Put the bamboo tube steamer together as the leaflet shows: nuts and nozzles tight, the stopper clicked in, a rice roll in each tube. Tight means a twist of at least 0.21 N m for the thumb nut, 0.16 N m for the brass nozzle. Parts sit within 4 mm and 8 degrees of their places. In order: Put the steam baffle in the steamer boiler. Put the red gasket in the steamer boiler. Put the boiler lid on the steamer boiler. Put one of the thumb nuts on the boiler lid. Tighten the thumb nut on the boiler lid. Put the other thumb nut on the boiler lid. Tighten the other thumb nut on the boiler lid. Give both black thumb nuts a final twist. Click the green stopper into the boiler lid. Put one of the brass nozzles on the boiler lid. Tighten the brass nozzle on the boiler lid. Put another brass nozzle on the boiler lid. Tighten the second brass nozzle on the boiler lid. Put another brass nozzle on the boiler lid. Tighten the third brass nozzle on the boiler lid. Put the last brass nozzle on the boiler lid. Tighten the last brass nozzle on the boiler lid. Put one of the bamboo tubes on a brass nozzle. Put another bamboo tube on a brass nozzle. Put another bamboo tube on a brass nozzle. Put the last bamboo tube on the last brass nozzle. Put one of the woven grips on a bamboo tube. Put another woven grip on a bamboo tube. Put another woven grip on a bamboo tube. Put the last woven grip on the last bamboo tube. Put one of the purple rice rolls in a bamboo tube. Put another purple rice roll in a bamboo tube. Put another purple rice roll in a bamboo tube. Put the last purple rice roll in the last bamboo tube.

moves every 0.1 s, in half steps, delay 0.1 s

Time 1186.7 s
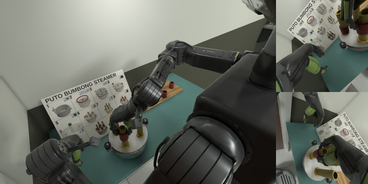C538 R478618334499600499402500520030t514524624i524569626m506569626r490543556l478542551e539565398 L438625315500600500536500407041t515481624i523425625m506425625r490460566l478461560e484634266

R504510500e500524498
R504510500e502530500
R502510500
R502512500t502510498i499494498m501496499e500524498
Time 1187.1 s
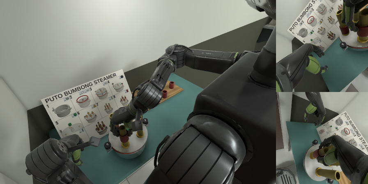C538 R478620334500600498402500521030t514524624i524569626m506569626r490543556l478542551e539569398 L438625315500600500536500407041t515481624i523425625m506425625r490460566l478461560e485633266

R502508500
R502508500
R502508500
R504510500
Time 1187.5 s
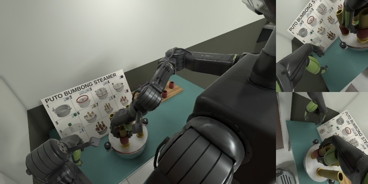C538 R478623334500600499402500520030t515524625i524569625m507569626r490543556l478542551e539573398 L438625315500600500536500407041t515481624i523425625m506425625r490460566l478461560e484634266

R504510500e502518498
R504508500e504526498
R502508500
R502506500e502520496
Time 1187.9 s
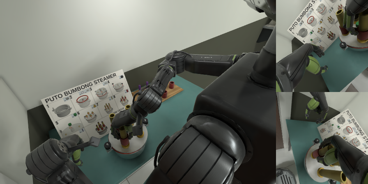C538 R478625334500600498402500521030t515524625i524569625m507569626r490543556l478542551e540576398 L438625315500600500536500407041t515481624i523425625m506425625r490460566l478461560e485633266

R504504498
hold
R504500500
R502500500
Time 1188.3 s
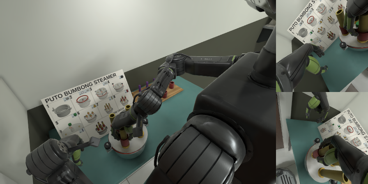C538 R478626334500600499402500521030t515524625i524569625m507569626r490543556l478542551e540579398 L438626315500600500536500407041t515481624i523425625m506425625r490460566l478461560e485633266

hold
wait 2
Rt501505499i499497500m500498500
Rt501500500i500499500m500499500
Rt500498500i500502500m500502500
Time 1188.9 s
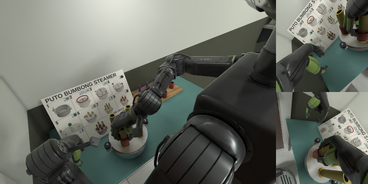C538 R478626334500600499402500521030t515524625i524569625m507569626r490543556l478542551e540579398 L438626315500600500536500407041t515481624i523425625m506425625r490460566l478461560e485633266

Rt500496500i500504500m500504500
Rt500492500i500509500m500510500r500499502l500499501
Rr500496504l501497503
Rt500496500i500504500m500505499r500499505l500499504
